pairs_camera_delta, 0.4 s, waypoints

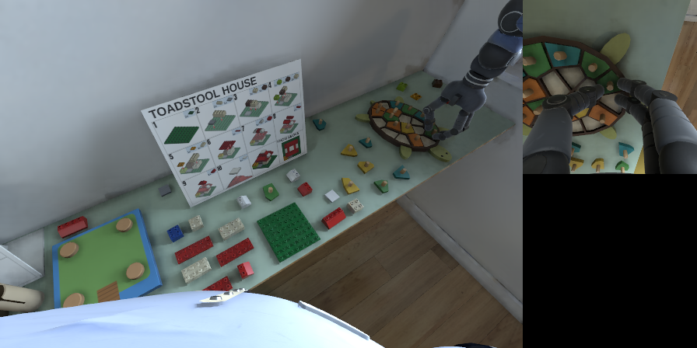R 602 -154 793, 1 58 81, 50 70 -51, 19, tips 0 -21 177, 15 22 178, -15 19 178. Base. Camera 610, -1 -58 -82

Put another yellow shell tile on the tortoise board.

position x=-12 y=-14 z=-33 rotation rx=+0.1 ry=-0.4 rz=-0.3 grip=-1 thumb thumb_x=+0 thumb_y=+0 thumb_z=+0 index index_x=+0 index_y=-2 index_z=+0 middle middle_x=+0 middle_y=+0 middle_z=+0 | base forward=+0 left=+0 turn_left=+0.0
